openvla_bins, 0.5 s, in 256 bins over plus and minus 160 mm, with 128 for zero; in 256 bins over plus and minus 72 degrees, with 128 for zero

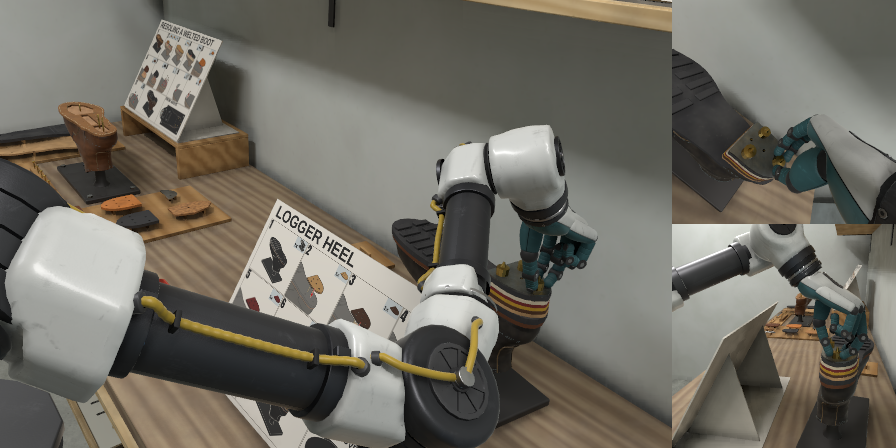R 275 74 830, -4 90 44, 78 -25 58, 10, tips 14 34 124, 24 59 125, 6 59 125, -10 41 57, -21 40 53. Base. Camera 658, 4 -90 -44

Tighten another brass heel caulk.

128 128 129 125 211 168 0 128 128 128 128 128 128 128 128 128 128 129 127 128 128 127 128 128 128
